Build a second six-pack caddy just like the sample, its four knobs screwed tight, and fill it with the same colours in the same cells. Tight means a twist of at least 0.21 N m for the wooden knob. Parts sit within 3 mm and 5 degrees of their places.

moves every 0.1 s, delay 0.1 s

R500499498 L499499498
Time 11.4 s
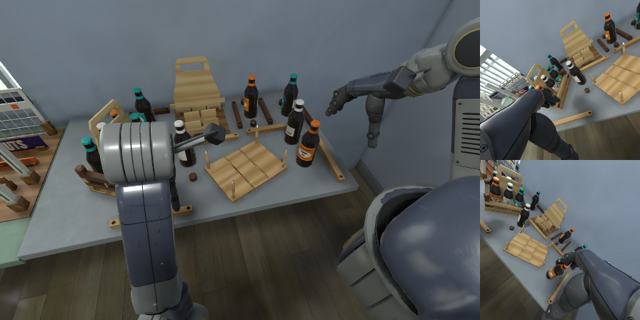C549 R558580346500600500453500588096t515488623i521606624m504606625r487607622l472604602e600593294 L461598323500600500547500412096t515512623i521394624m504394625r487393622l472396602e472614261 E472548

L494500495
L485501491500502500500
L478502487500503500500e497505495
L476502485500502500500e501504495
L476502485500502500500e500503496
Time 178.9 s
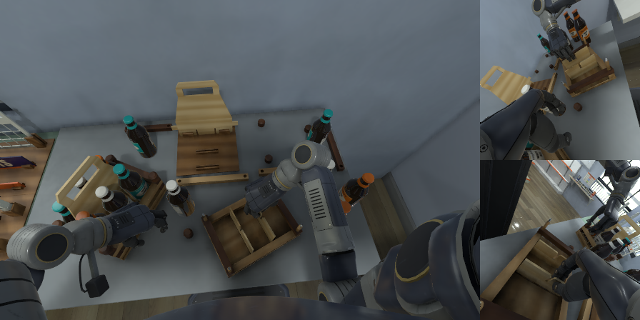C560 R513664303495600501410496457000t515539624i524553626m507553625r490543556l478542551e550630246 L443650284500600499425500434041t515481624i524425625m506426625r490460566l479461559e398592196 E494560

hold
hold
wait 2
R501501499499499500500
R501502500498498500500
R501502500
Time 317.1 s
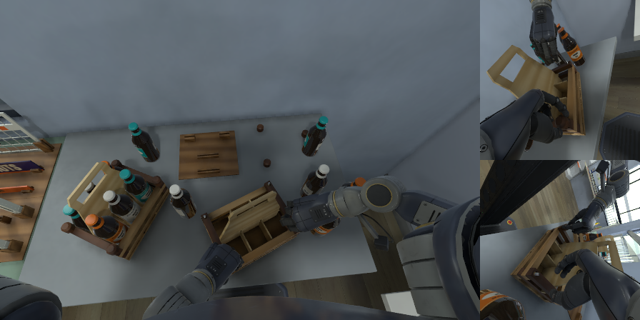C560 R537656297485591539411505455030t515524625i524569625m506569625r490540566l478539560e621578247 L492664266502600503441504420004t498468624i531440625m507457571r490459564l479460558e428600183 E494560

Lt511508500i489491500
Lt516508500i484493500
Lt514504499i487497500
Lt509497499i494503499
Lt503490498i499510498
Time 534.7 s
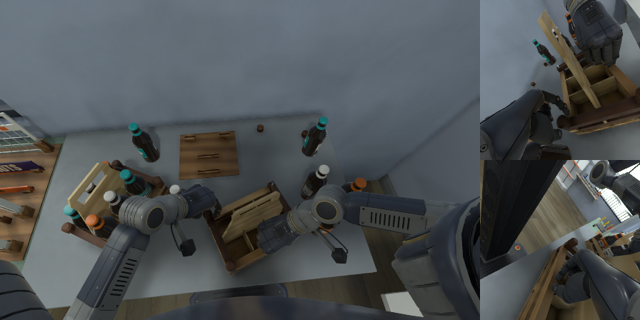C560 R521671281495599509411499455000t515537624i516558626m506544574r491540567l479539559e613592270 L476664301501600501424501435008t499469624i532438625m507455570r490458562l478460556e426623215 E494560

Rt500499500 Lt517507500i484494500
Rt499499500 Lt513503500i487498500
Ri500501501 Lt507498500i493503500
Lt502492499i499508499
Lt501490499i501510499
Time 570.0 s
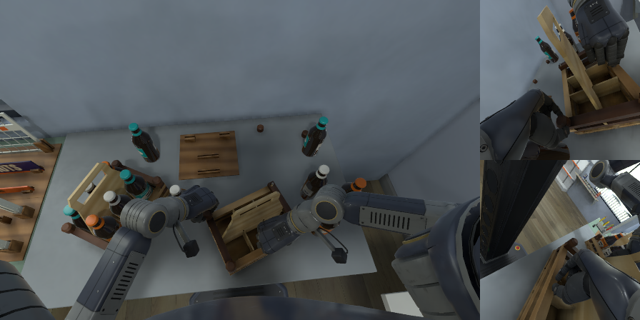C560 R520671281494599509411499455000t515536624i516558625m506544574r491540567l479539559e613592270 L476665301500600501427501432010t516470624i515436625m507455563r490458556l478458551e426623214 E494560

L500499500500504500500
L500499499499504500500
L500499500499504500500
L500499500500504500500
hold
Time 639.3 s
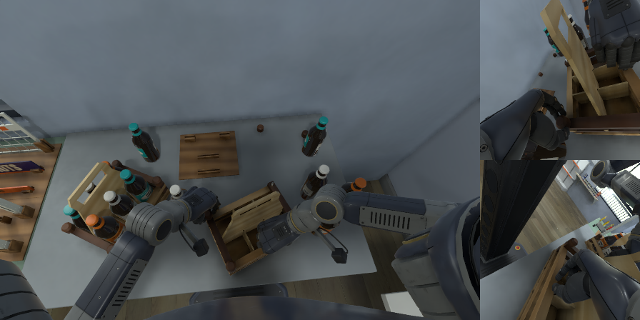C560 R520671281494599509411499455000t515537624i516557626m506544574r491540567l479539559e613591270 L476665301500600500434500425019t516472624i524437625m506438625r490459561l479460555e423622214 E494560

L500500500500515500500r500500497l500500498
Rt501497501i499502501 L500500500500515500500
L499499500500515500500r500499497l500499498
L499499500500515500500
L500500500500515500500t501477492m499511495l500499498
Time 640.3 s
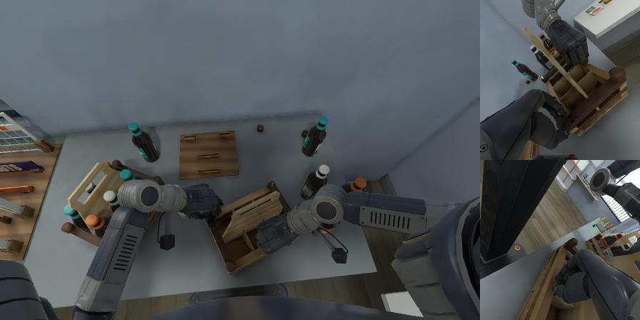C560 R520671281494599509411499455000t515536624i516556626m506544574r491540567l479539559e613591270 L476665301501600500404501471018t516471624i523437625m505439625r490458556l478458551e430627224 E494560

L500499500500515500500
Rt501498501 L500499500500515501500t501473490i498515494m500512494
L500499500500515501500t501471489i498516494m500514494
L500499500500515500500t500473490i498515494m500512494
L499499500500515500500t501471489i497516494m500514494
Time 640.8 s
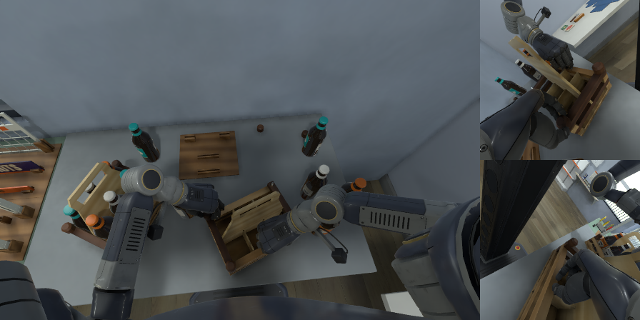C560 R520671281494599509411499455000t515536624i516558625m506544574r491540567l479539559e613591270 L476665301501600500400501502018t515472624i524438625m505439625r490457556l478458551e440630232 E494560

L499499500500515500500t501469488m500514493
Ri499502501 L499499500500515501500i497517494
L499499501500515501500m500515493
Rt502498501 L499499500500516500500
L500499500500515500500
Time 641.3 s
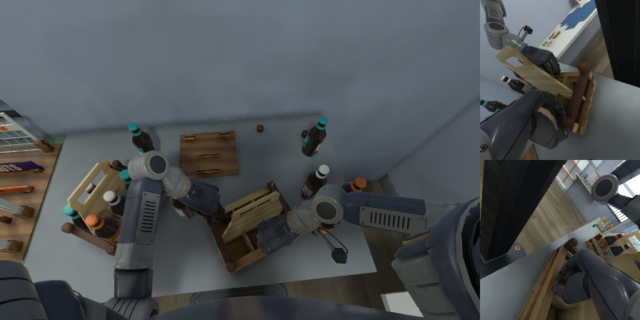C560 R520671281494599509411499455000t515536624i516557625m506544574r491540567l479539559e613591270 L476665301501600500405501531018t515471624i524437625m507438625r490457556l478458551e449630240 E494560

L500499500499511501500
L500499500500505501500
hold
hold
Lt501478493i498512496m499511495
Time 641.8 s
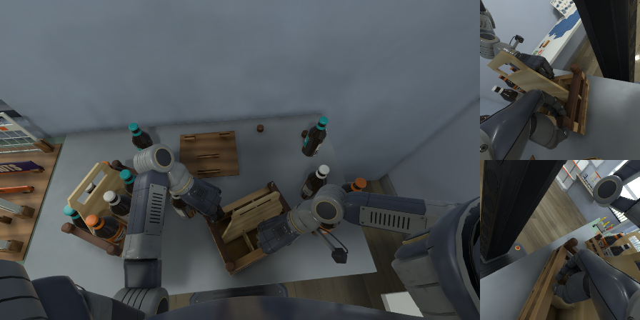C560 R520671281494599509411499455000t515536624i516558625m506544574r491540567l479539559e613591270 L476665301500600500409500540019t515472624i524437625m506438625r490457556l478458551e452630243 E494560

Lt500493499i499503499m500503499
Lt500501500i500499500m500499500
Lt500502500i500498500m500498500
Lt500503500i500497500m500497500
Lt500504500i500496500m500495500r500500501
Lt500507500i500491500m500490500r500501502l500501501
Ri500502501 Lt500505500i500493500m500492500r500502506l501502505
Lm500496500r500501504l500502504
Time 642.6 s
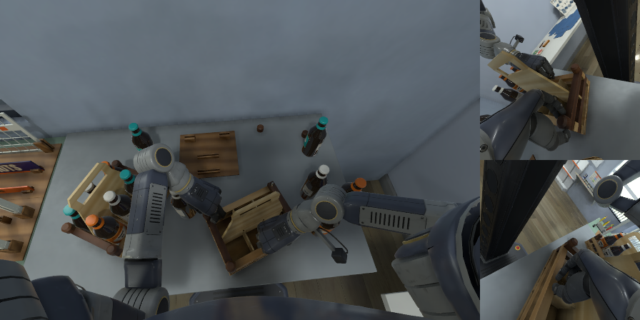C560 R520671281494599509411499455000t515536624i516558625m506544574r491540567l479539559e613591270 L476665301500600500408500540035t515479624i524429626m507429626r490458557l478459551e452630243 E494560

Ll501502506
L499500499500496500500r500502503l500501504
L499500499500480500500r500502504l500500504
Ri499503501 L500500499500465500500t500499500l500500502
L499500499500458500500r500500502
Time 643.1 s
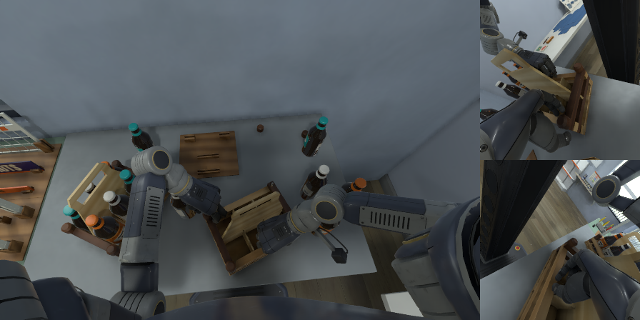C560 R520671281494599509411499455000t515536624i516557626m506544574r491540567l479539559e613591270 L475665301500600500404500528039t515480624i524427626m507427626r490461563l478461559e448630239 E494560

L499500499500456500500r500499501e447488461
L500499499500456499500r500499501e451484463
L500500499501457499500r500499501e463483466
L500501499501456500500
L501500499501456500500
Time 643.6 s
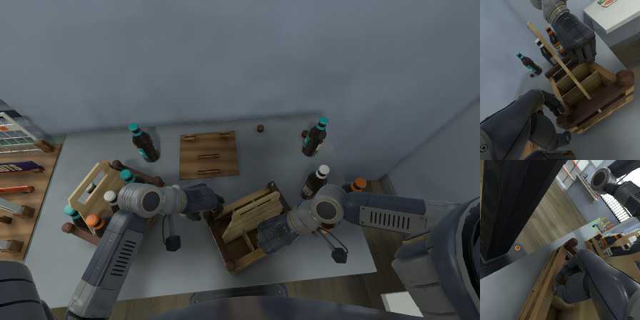C560 R521671281494599509411499455000t515536624i516557626m506544574r491540567l479539559e613591270 L475666301499600499418499443038t515480624i524427626m507427626r490460566l479461560e423623217 E494560

Ri499504501 L502499499501457499500
Rt501499501 L501499500501461499500
L501499501501477500500
L500499501500492500500
Ri499504500
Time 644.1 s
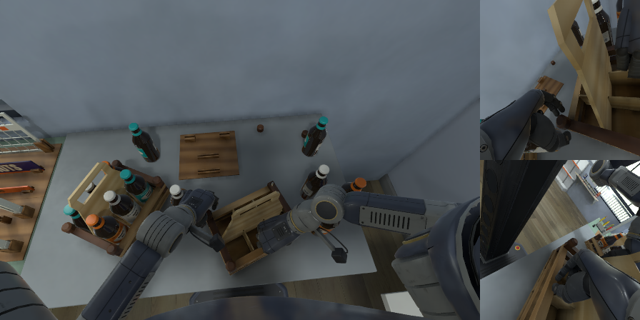C560 R520671282494599509411499455000t515537625i516557626m506544574r491540567l479539559e613591271 L476665301500600500465500406038t515480624i524427626m507427626r490460566l479461560e424621211 E494560

hold
Lt500495500i500506500m500506500
Rt501497500
Lt500495500i500506500m500506500
Lt500495500i500506500m500506500
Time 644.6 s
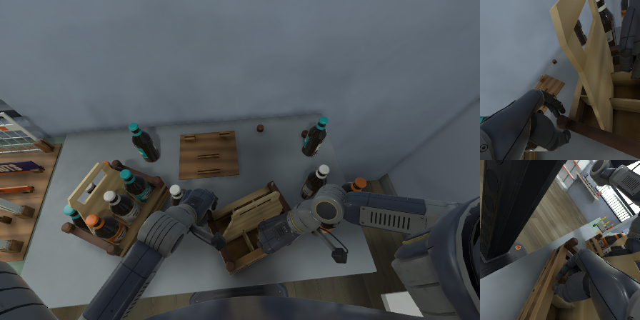C560 R521671282495599509411499455000t515537624i516559625m506544574r491540567l479539559e613591271 L476665301500600500466500406029t515475624i524432626m507432626r490460566l479461560e425621211 E494560

Rt502497501i500502501 Lt500496500i500506500m500506500
Lt500501500i500506500m500506500
Lt500498499i500502499m500502499
Rt501497501 Lt501484495i499507497m499507496r500500498l500500499
Lt503471490i498512495m499512494r500500497l501500497
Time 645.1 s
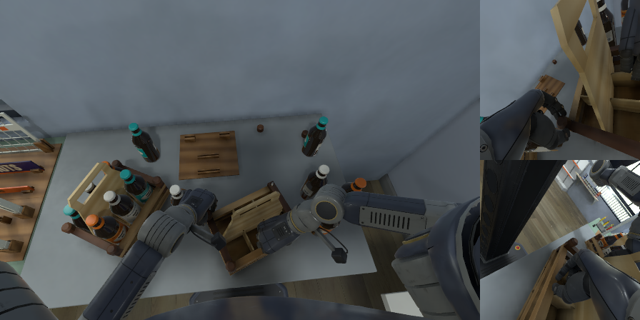C560 R520671281494599509411499455000t515537624i516558625m506544574r491540567l479539559e613591270 L476665301500600500466500406021t515473624i524437625m506437625r490460566l479461559e425621211 E494560

L500500499t504466486i497516494m499515492
L500499499500502500500i497516494m499515493r500500497l501499497
Ri499502501 L501499500500507500500t504468487i497517494r500500497l501500497
L501499500501512500500l500500498
L501499499501515500500r500500497l500500498
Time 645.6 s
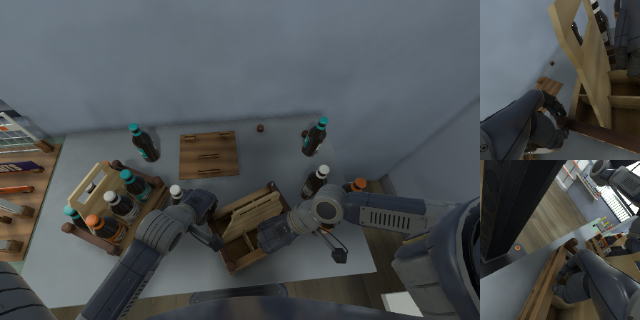C560 R520671281494599509411499455000t515536624i516557626m506544574r491540567l479539559e613591270 L476665301500600500459500409018t515471624i524437625m505438625r490460561l479461555e424621211 E494560

L500499499500516500500
L501500500499516500500r500499497l500499498
L501500500500515500500
L501500499500515500500
L500500499500515500500r499499499l500499499
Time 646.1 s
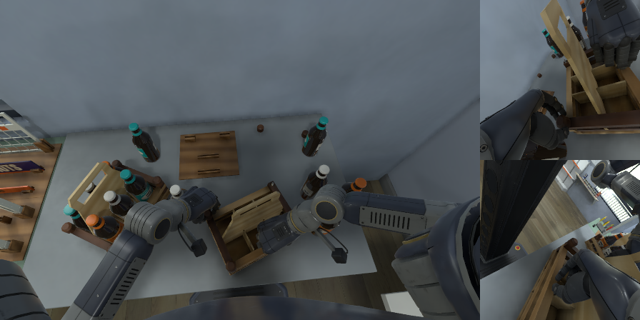C560 R521671281494599509411499455000t515536624i516557626m506544574r491540567l479539559e613591270 L476665301500600500435501424018t515471624i524437625m505438625r490459558l479460552e423622214 E494560

Ri499503501 L500500500500516500500
L500499500500516500500e501504510
Ri499504501 L500499499500515500500r500499499l500499499e502504511
L501500499500515500500e505505510
L501499499500515500500e508505511
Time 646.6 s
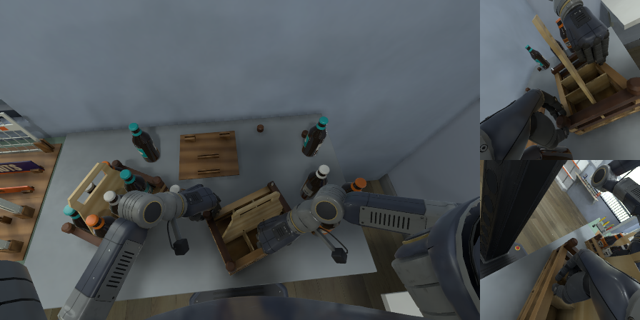C560 R520671281494599509411499455000t515536624i516557626m506544574r491540567l479539559e613591270 L476665301501600500414501449018t515471624i524437625m505438625r490458556l478458551e424624220 E494560

L501499499500515501500
L500500499500515501500
Ri499504500 L500499499500515500500
L500499499500515500500
Rt501498501 L500499500500516500500
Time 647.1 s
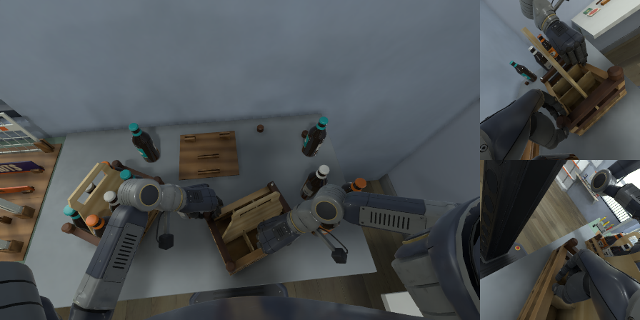C560 R521671281494599509411499455000t515537624i516558625m506544574r491540567l479539559e613591270 L476665301500600500404500473018t515471624i524437625m505438625r490458556l478458551e429627224 E494560

L500499500500516500500
L500499499500515500500
L500499499500515501500
L500499499500515501500
Rt501496501 L500499499500515500500
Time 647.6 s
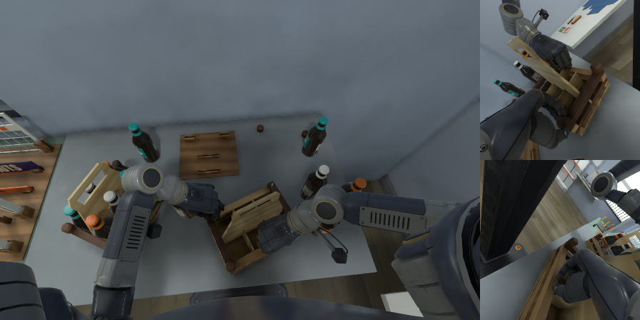C560 R521671281495599509411499455000t515537624i516559625m506544574r491540567l479539559e613591270 L476666301500600500400500505018t515471624i524437625m505439625r490458556l478458551e440630233 E494560

L500499499500515500500
Ri499501501 L500499499500515500500
L500499500500515500500
Rt501496501 L500499500500516501500
L500499499500514501500
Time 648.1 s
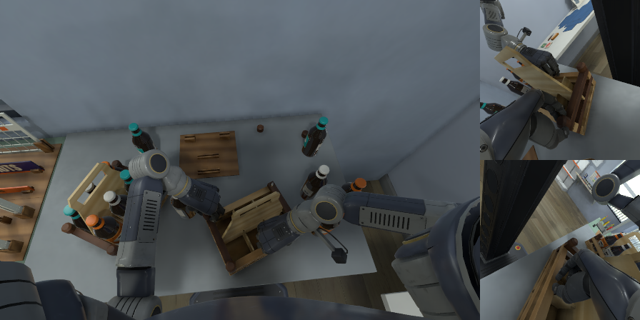C560 R520671281495599509411499455000t515536624i516557625m506544574r491540567l479539559e613592270 L476666301500600500406500534018t516471624i524437625m505439625r490458556l478458551e451630241 E494560

L500499499500508500500t502468487i497518493r500499500
hold
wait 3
L500498499
L500498498
hold
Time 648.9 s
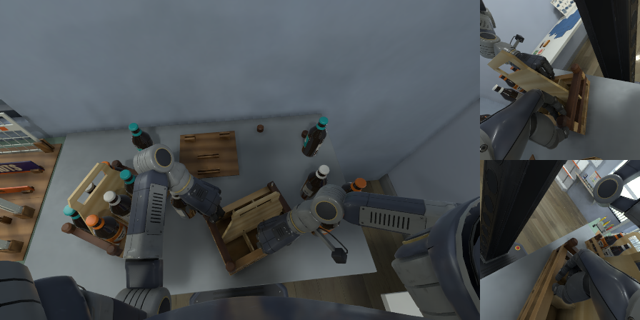C560 R520671281494599509411499455000t515536624i516557625m506544574r491540567l479539559e613592270 L476665301501600500408500540018t516471624i524437625m505439625r490457556l478458551e453630242 E494560

hold
Lt501477492i498513496m500509496
Lt500493498i499504499m500503499
Ri500502501 Lt500501500i500499500m500499500
Lt500502500i500498500m500498500
Lt500502500i500497500m500497500
Lt500503500i500496500m500495500
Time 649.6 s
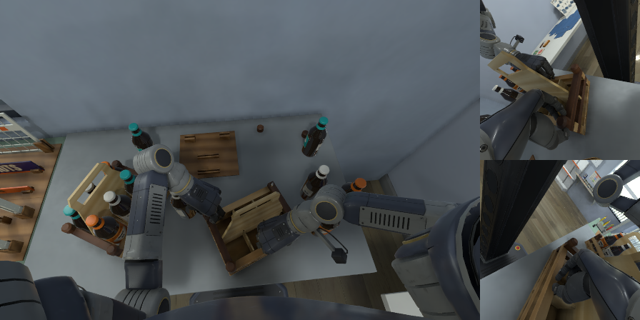C560 R520671281494599509411499455000t515536624i516557626m506544574r491540567l479539559e613592270 L476665301500600500408500540023t515474624i524435625m505436625r490457556l478458551e452630242 E494560

Lt500507500i500492500m501490500r500500503l500500503
Lr500502506l501502505
Lt500503500m501495500r500501504l501503506
Lr500502505l500501503
Ri499503501 L500500500500496500500r500502504l500500502
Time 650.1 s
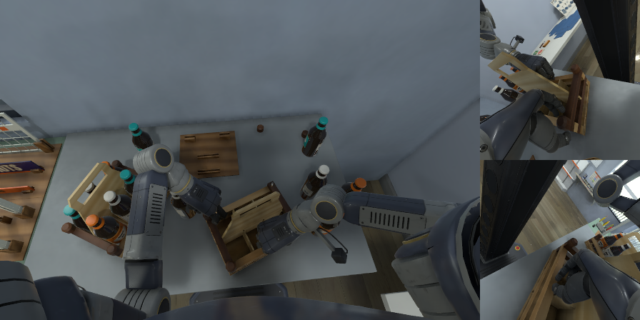C560 R520671281494599509411499455000t515536624i516557626m506544574r491540567l479539559e613592270 L476665301500600500408500540039t515480624i524427625m506426625r490458561l479460556e453630242 E494560

L500500500500480500500l500500502
Rt501498501 L499501499500465501500r500500502l501501503
L498500499500458501500l500500501
Ri499504501 L499500499501456500500l500500501
Ri499504500 L500500499501456499500e449483465
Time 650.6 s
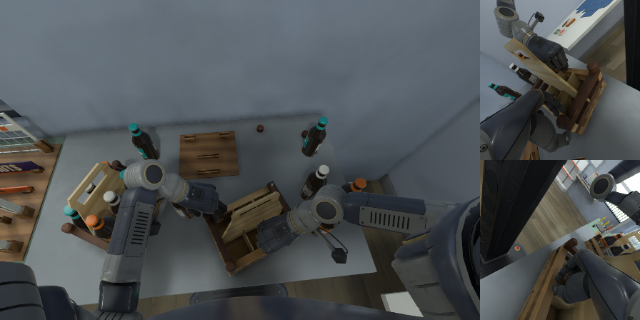C560 R520671281494599509411499455000t515536625i516557626m506544574r491540567l479539559e613592270 L475665301498600500401498489038t515480624i524427625m506427625r490460566l479460559e432628227 E494560

L501500499501456499500
L501499500501457499500
L501499499501457499500
L501500499501457499500
L501499500501461499500
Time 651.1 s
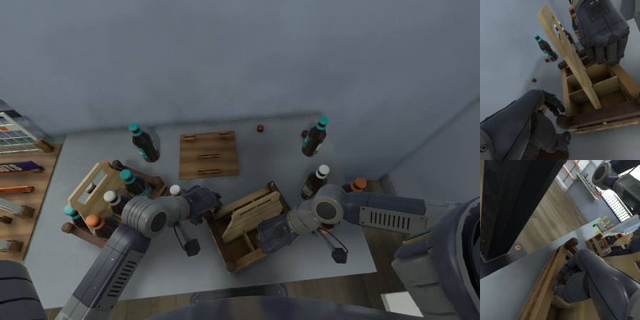C560 R521671281495599509411499455000t515537624i516558625m506544574r491540567l479539559e613591271 L476666301499600499440499420038t515480624i524427625m506427625r490460566l478461560e422621213 E494560

L500498500501476500500
Rt502496501
Ri500502501
hold
hold
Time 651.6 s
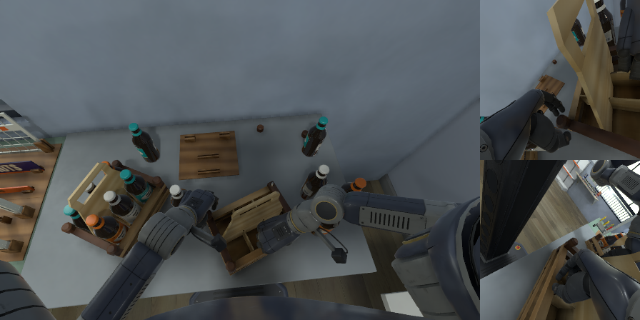C560 R521671281495599509411499455000t515537624i516558625m506544574r491540567l479539559e613592271 L476665301500600500466500406038t515480624i524427625m506427625r490460566l478461560e423621211 E494560

Rt501496501
Ri499502501 L501501501
hold
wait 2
Lt500495500i499505500m500505500
hold
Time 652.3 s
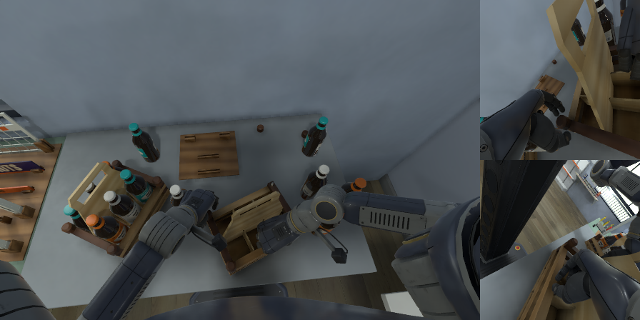C560 R520671281494599509411499455000t515536624i516557626m506544574r491540567l479539559e613592270 L476665301500600500466500406036t515479624i524428626m506428625r490460566l478461560e424621212 E494560

Li500506500m500505500
Ri499504500 Lt500496500i500505500m500505500
Lt500496500i500505500m500505500
Lt500496500i500506500m500505500
Lt500501500i500506500m500505500
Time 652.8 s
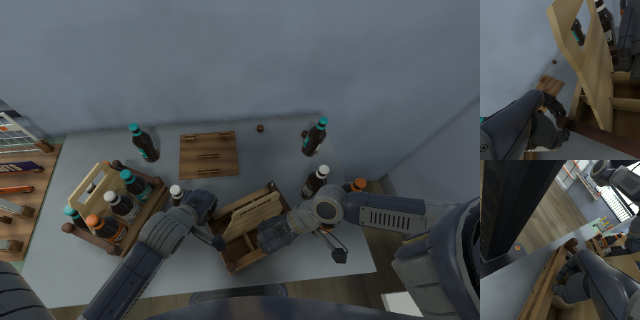C560 R521671281495599509411499455000t515537624i516558625m506544574r491540567l479539559e613592270 L476665301500600500466500406023t515474624i524435626m506435626r490460566l478461560e424621212 E494560

Lt501493499i500504499m500503499
Lt502480494i498509496m500508496r500500498l501500498
Lt503468488i497514494m499513493r500500497
Ri499502502 L500500499500501500500t504466486i497516494m499514493l501500497
L500499500500507499500i498517494m499515493r500500497
Ri500502501 L500499500500513500500i498518494m500515493r500500497l500500498
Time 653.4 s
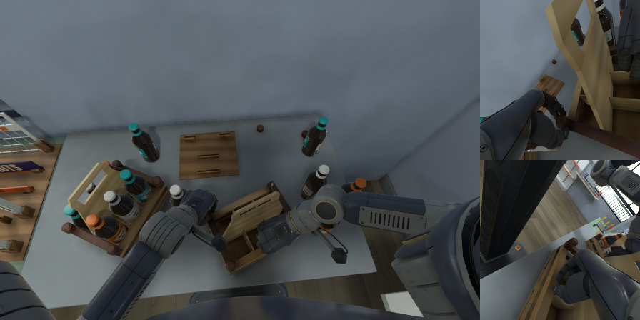C560 R520671281495599509411499455000t515536624i516557626m506544574r491540567l479539559e613592271 L476666301500600500464500407019t514471624i523437625m505437625r490460563l479460557e423621212 E494560

L500499500500515500500l500500498
L500499500500515500500i497518493r500500497l500500498
L501499500500515500500
L501499500500516500500t502468487r500499497l500499498
Ri499503501 L501499499500516500500e495502508
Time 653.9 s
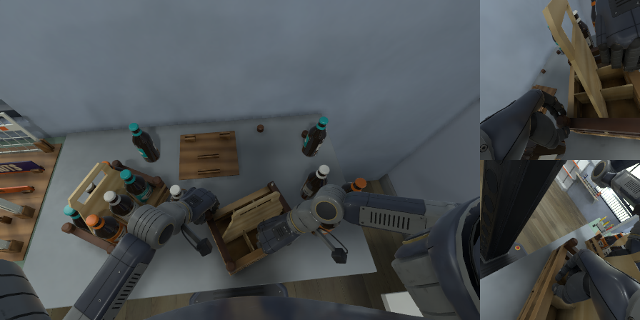C560 R521671281494599509411499455000t515536624i516557626m506544574r491540567l479539559e613592270 L476666301500600500442500419018t517471624i524437625m506438625r490460559l479460554e422621214 E494560

L500499499500515500500
Ri499504501 L501499499500515500500r499499499l500499498
L501499499500515500500
Rt501498501 L501499499500511500500
L501499499500507500500t501468486m500514494r500499499
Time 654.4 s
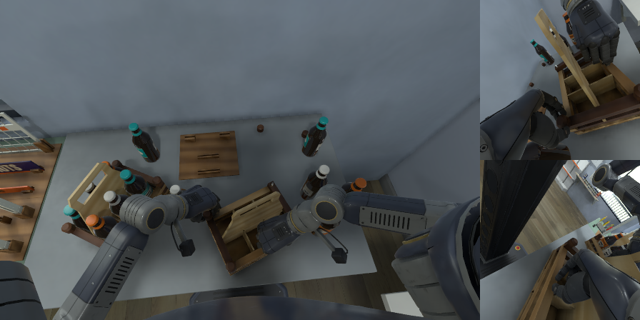C560 R521671281494599509411499455000t515536624i516557626m506544574r491540567l479539559e613591270 L476665301500600500420500440018t517471624i524437625m506438625r490459557l478459551e422623219 E494560

L501499499500505500500
Rt501497500 L501499499500505500500
L501499499500506500500
L501499499500506500500
L501499499500505500500
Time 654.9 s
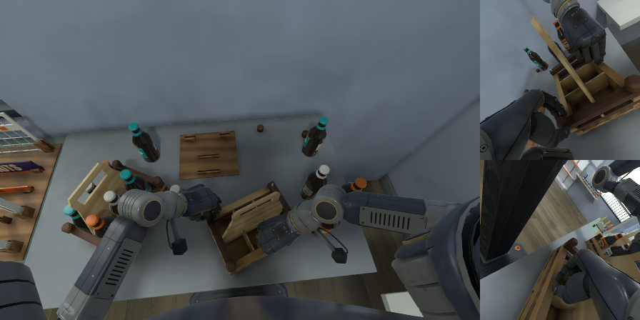C560 R521671281494599509411499455000t515536624i516557625m506544574r491540567l479539559e613591270 L476665301500600501415501448018t516471624i524437625m506438625r490458556l478459551e423624220 E494560

Ri499505501 L501499499500505500500
Rt501499501 L501499499499505500500
L501499499499505500500
Rt501499501i499505501 L501499499500506500500
L501499499500506500500
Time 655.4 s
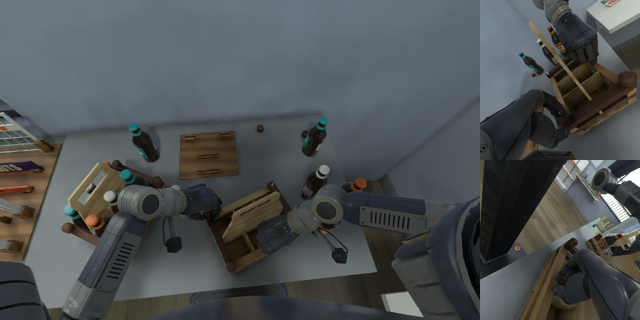C560 R521671281494599509411499455000t515536624i516557625m506544574r491540567l479539559e613591270 L476665301501600500410501456018t517471624i524437625m506438625r490458556l478459551e424625222 E494560

L501499499500505501500
L501499499500505501500
L501499499500506500500
L500500499500498500500
Lt500468486r500499499
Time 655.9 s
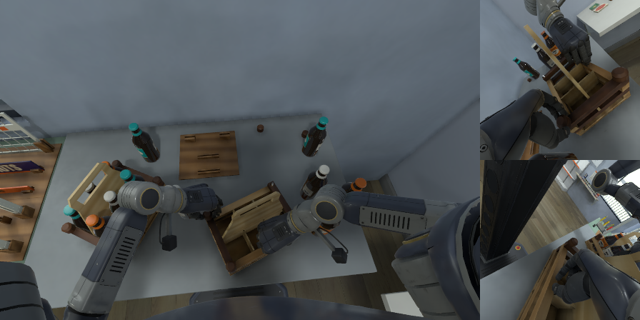C560 R521671281495599509411499455000t515537624i516558625m506544574r491540567l479539559e613591270 L476666301501600500406501465018t517471624i524437625m506439625r490458556l478459551e426626223 E494560

hold
hold
hold
L500499500500503500500
L500499500500505500500
